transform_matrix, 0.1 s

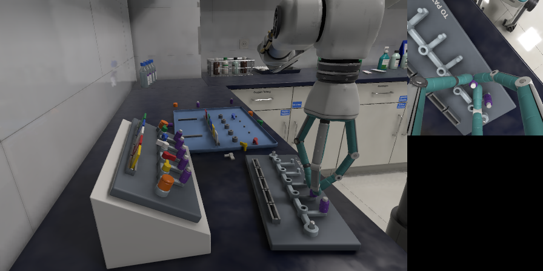R 492 -40 49, 0 0 -100, 8 100 0, 7, tips 0 -11 198, 7 0 197, -7 9 198. Base. Camera 868 217 326, -43 -82 -38, -88 47 -2
matrix: -0.997 0.076 -0.003 0.492 0.076 0.997 -0.001 -0.040 0.003 -0.001 -1.000 0.049; gripper: 0.007; thumb: 0.000 -0.011 0.198; index: 0.007 0.000 0.197; middle: -0.007 0.009 0.198
base: 0.000 0.000 0.000

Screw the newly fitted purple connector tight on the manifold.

matrix: -0.925 0.380 0.004 0.494 0.380 0.925 0.004 -0.040 -0.002 0.005 -1.000 0.048; gripper: 0.006; thumb: 0.000 0.001 0.194; index: -0.012 0.003 0.191; middle: 0.002 -0.014 0.190
